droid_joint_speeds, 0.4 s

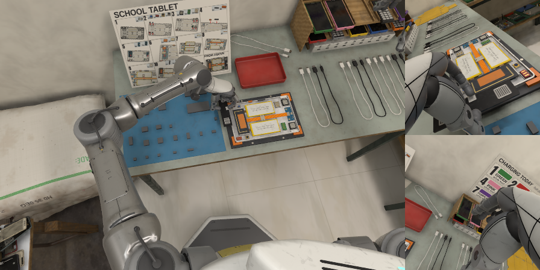R joints 82 81 -42 96 -95 92 -146, 592 -324 465, 0 0 -100, 100 0 0, 104, tips 9 -10 133, 25 112 135, 7 113 135, -11 113 131. L joints 65 40 -68 89 107 -56 -30, 611 33 49, -25 -7 -96, -11 99 -4, 14, tips 16 -29 122, 18 -70 124, 7 -49 68, -11 -47 60. Torso joints 732. Base. Camera 159 132 956, 36 -1 -93, -6 -100 -1

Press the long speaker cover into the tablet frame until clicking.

[0.00, 0.00, 0.00, 0.00, 0.00, 0.00, 0.00, 0.00, 0.000, 0.000, 0.000, 0.000, 0.000, 0.000, 0.000, 0.000, 0.000, 0.000, 0.000, 0.000, 0.15, -0.44, -0.12, -0.16, -0.18, 0.15, 0.32, 1.00, 0.000, 0.000, 0.000, 0.000, 0.000, 0.000, 0.000, 0.000, 0.000, 0.000, 0.000, 0.000, 0.000, 0.000, 0.000, 0.000]
